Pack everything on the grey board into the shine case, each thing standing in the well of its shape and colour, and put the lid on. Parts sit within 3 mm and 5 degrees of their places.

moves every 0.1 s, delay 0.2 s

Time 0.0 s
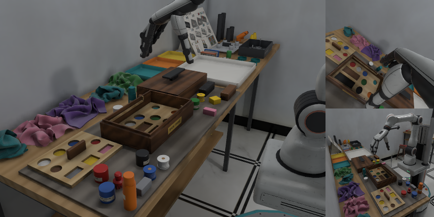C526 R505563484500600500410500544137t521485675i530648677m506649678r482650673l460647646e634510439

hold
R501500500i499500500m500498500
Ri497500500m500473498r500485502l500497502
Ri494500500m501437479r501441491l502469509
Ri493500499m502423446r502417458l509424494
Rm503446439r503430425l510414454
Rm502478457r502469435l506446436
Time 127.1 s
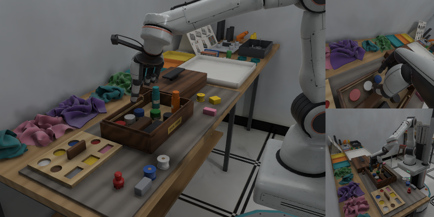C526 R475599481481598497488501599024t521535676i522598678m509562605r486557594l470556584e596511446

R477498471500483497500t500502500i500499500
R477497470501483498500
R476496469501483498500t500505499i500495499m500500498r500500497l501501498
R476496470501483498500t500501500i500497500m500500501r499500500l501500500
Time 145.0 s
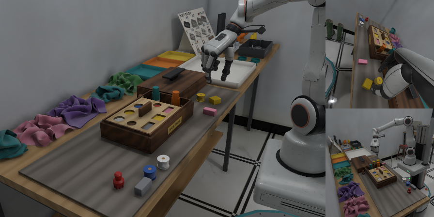C526 R557607535499600500412499453031t521530677i522603678m508562606r486557593l469556584e613510461

R500525499
R501519499
R501514499
R500510500
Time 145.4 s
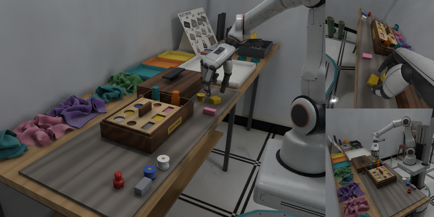C526 R557618535500600500412500453031t521530677i522603678m508562606r486557593l469556584e612511465

R500509500
R501505499
R501501499
hold
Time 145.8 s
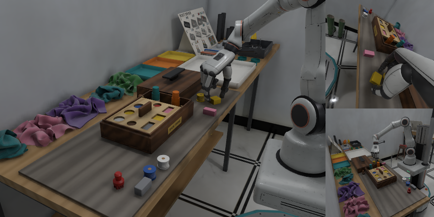C526 R557623535500600500412500453031t521530677i522603678m508562606r486557593l469556584e611511467

hold
R499500500t500503500i500499500
Rt500505500i499498500
R499499499t500507500i499496500
Rt500506500i500495500
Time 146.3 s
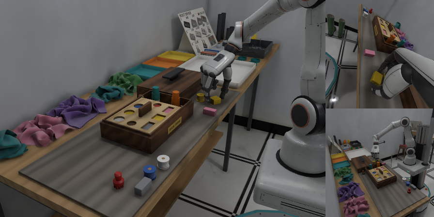C526 R557623535500600500412500453029t522532677i522602678m508562605r486557593l469556584e611511467

Rt500505500i500495500
Rt500505500i500495500
Rt500505500i500495500
Rt500502499i500498499
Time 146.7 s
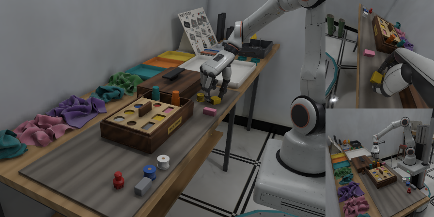C526 R557622535500600500412500453019t522539677i522597679m508561605r486557593l469556584e611511467

Rt500505498i500495498m500500498r500500498l501500499
Rt500508498i500492498m501500495r500500496l501501496
Rr500500496
Ri501493499m500500495r500500496l501501496
Rm500500495r500500496l501501497
Rr500501496l500501497
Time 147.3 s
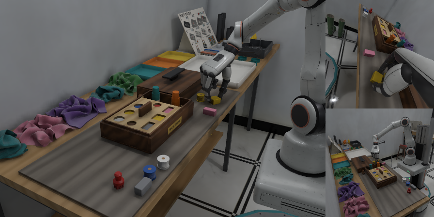C526 R557622535500600500412500453018t521540677i521596678m509561601r486557589l470557580e611511467

Rm500500496r500501496l500501497
R500500499m500500496r500501496l500501497
hold
Rm500501496r500501496l500501497
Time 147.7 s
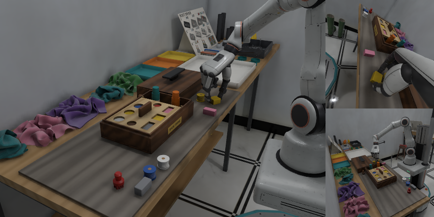C526 R557622535500600500412500453018t521540677i522596678m509562595r486558584l470558576e611511467

hold
hold
R500496499t501507498m500502498r499502499l500500499
R500491499
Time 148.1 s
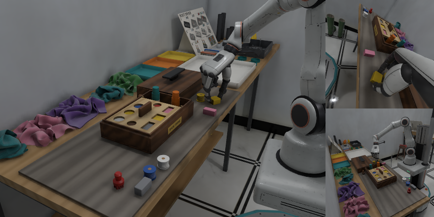C526 R557622535500600500412500453019t521540677i522596678m509563590r486559580l469559573e611511466

R500484500
R500477500
R500469500
R500463500
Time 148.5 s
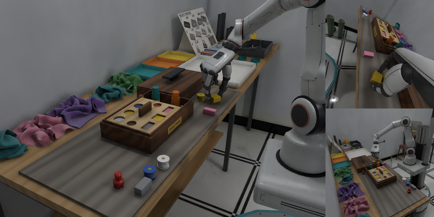C526 R556618535500600500412500453020t521540676i522597678m509564589r486561580l469559572e612510464

R499459498
R496457494499498500500
R487464485499496500500
R477477475499494499500
